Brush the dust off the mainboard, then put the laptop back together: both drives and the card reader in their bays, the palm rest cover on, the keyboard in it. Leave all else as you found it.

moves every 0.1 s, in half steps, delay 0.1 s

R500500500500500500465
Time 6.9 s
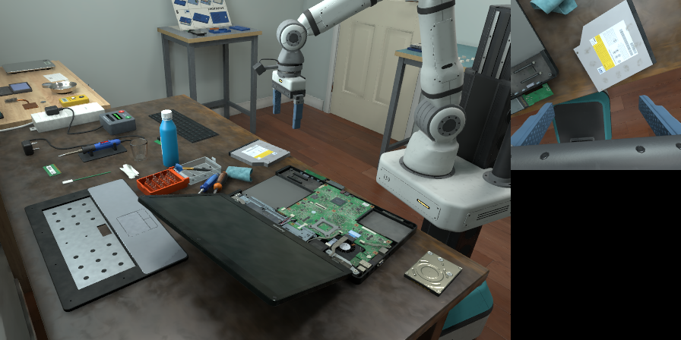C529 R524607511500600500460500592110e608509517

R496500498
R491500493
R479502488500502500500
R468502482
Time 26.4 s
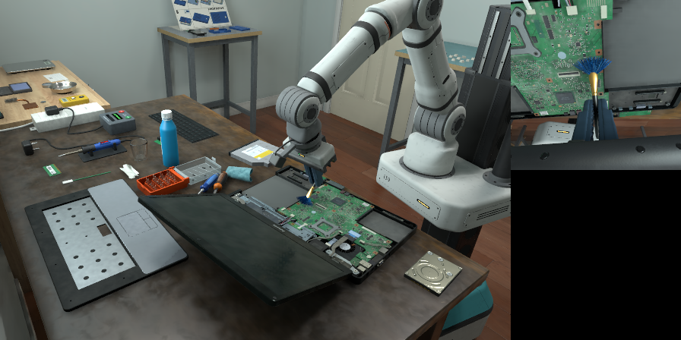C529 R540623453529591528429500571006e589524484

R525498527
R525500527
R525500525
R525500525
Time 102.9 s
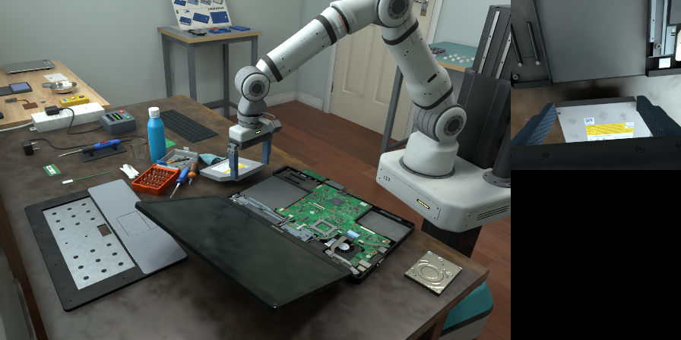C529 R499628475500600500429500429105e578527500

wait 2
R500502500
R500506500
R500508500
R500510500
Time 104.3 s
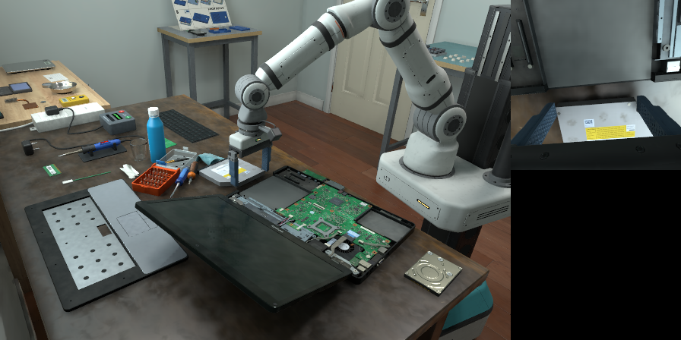C529 R499634475500600500429500429105e576529499

hold
hold
hold
R500500500500500500514
hold
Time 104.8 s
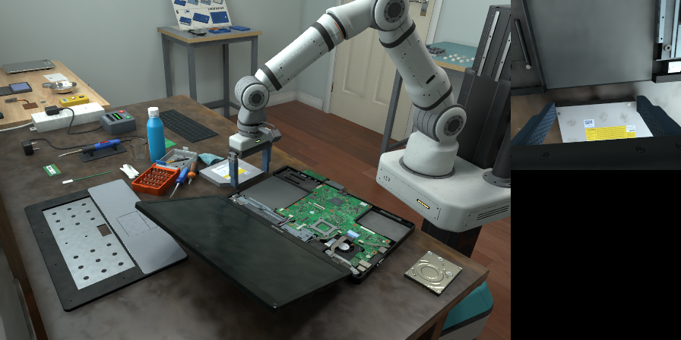C529 R499634475500600500429500429105e575529499

hold
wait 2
R502502500
R502506500
R500508500
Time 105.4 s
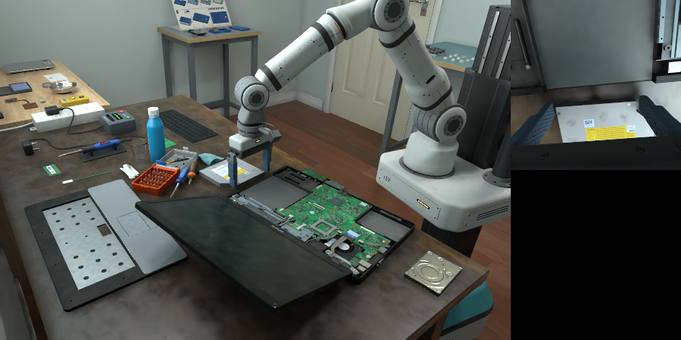C529 R499634475500600500429500429110e575529499

R500506500
hold
hold
hold
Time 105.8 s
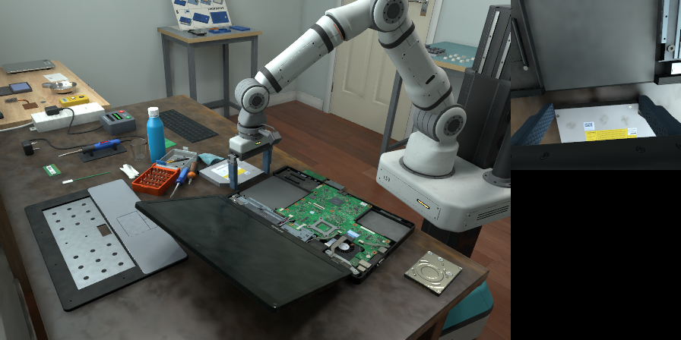C529 R499636475500600500429500429110e575529499

R500500500500502500460
R500500500500502500460
R500500500500500500460
hold
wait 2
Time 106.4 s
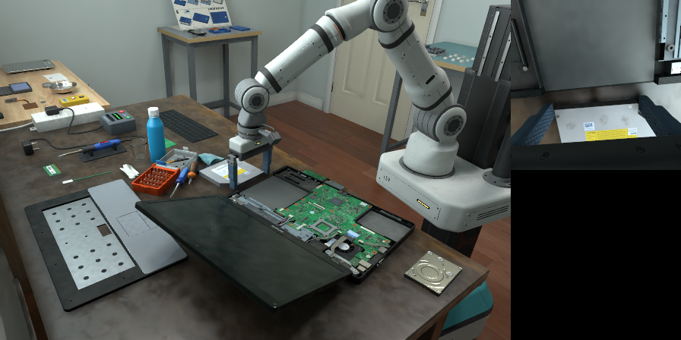C529 R499636475500600500429500430110e575529499

R500500500500500500460
R500500500500500500490
R500500500500500500490
R500500500500500500490
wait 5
R502498500
R502494500
R502488498
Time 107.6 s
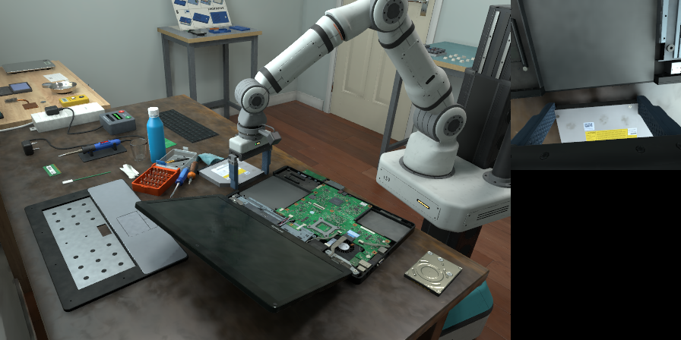C529 R499636475500600500429500430105e575529499

R502482496
R502480496
R504478496
R505476494
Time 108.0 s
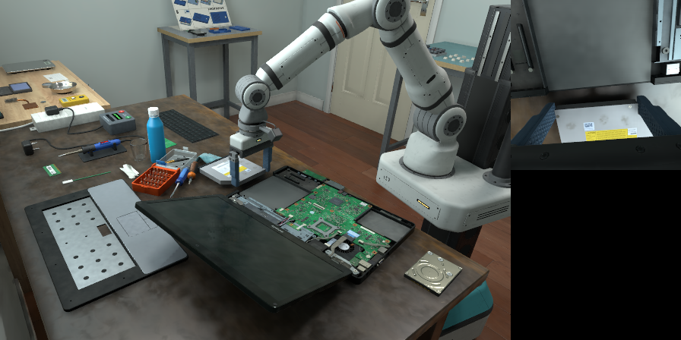C529 R499632474500600500429500430105e577528499

R505476494
R505480494
R502486496
R502490496
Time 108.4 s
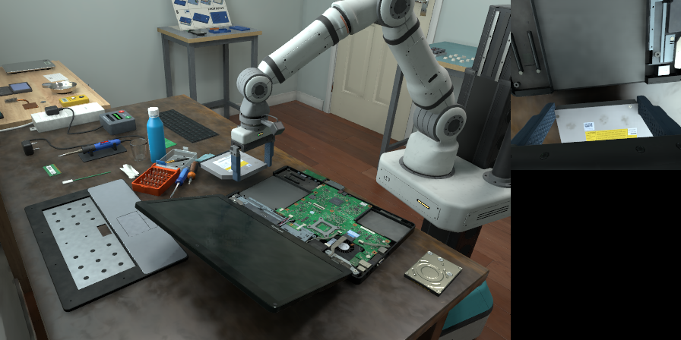C529 R500628473500600500429500430105e579526499

hold
hold
R500498502
hold
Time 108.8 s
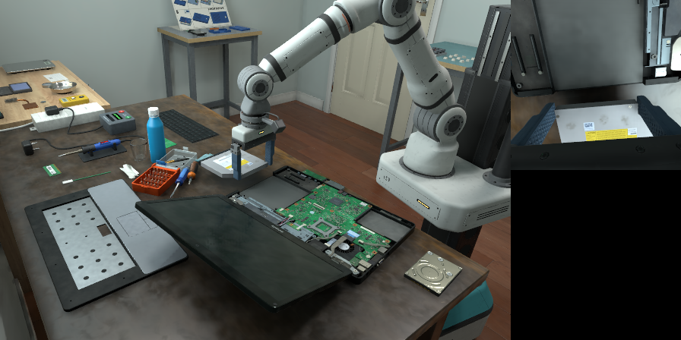C529 R501627473500600500429500430105e579526499

hold
hold
R504498496
R509498493
R516498486
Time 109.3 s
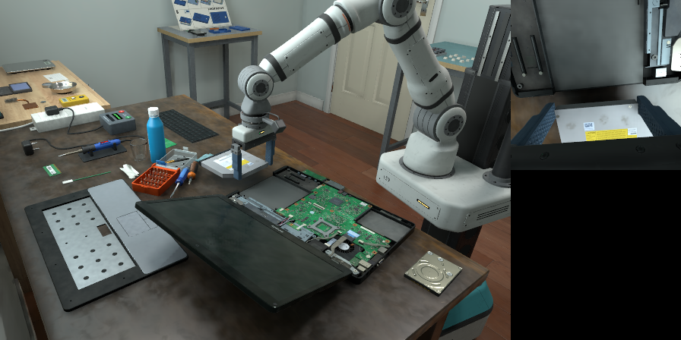C529 R501627472500600500429500430105e580526499

R522498480502498502500
R529498475
R533498471
R533498469
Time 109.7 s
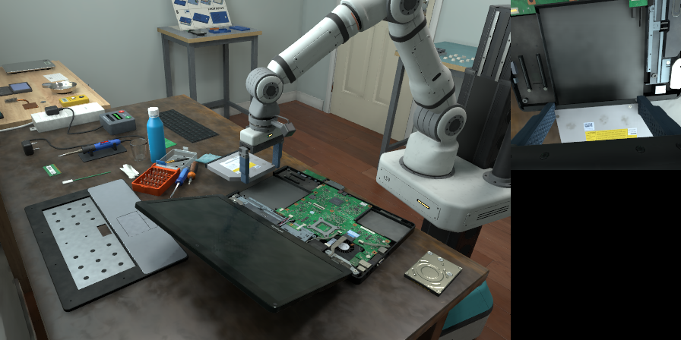C529 R507627467499600501429500429105e583524497

R533496469500498500500
R535496472
R535496472
R533498471
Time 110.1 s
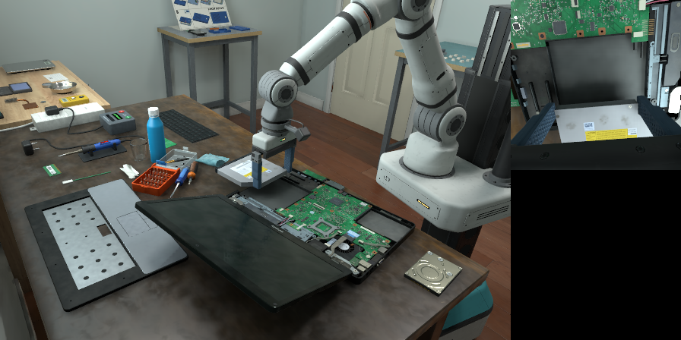C529 R515627460499600500430500429105e588521495

R531500471500498500500
R529500475
R527502477
R522506482
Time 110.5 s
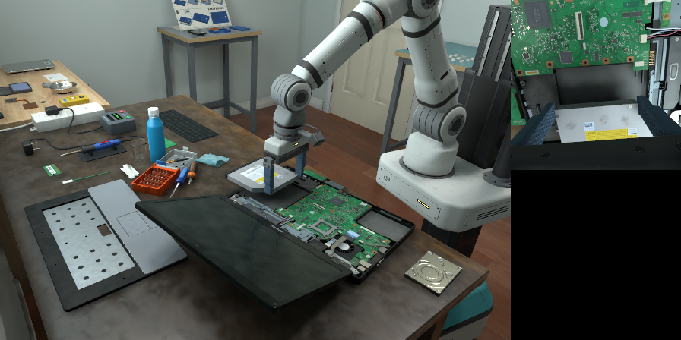C529 R521627455500600500431500428105e591520493

R518508486
R511508489
R507508493
R504508496
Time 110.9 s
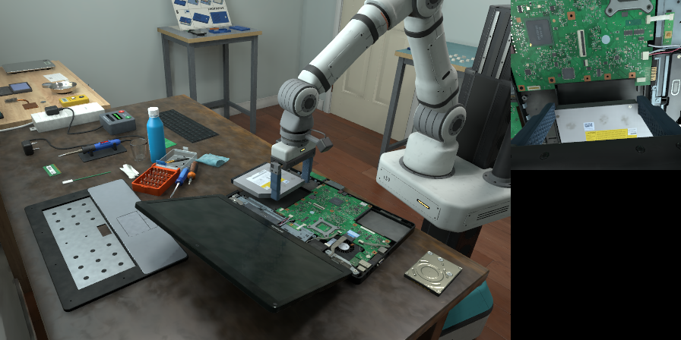C529 R524629452500600500431500428105e592520492

R502506498
hold
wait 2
R502498500
R502500500
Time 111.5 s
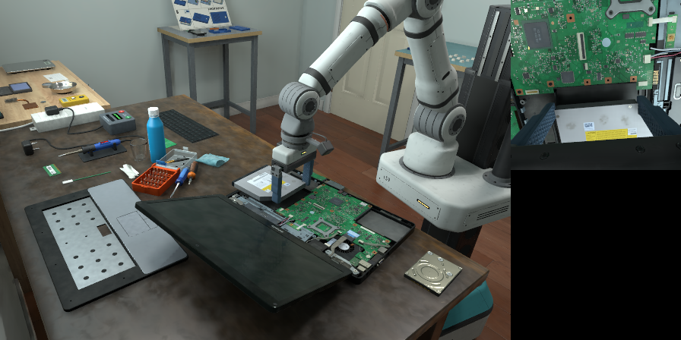C529 R524630452500600500431500428105e591520492

R502504500
R502506500
R502504500500502500500
R500498500500500500500
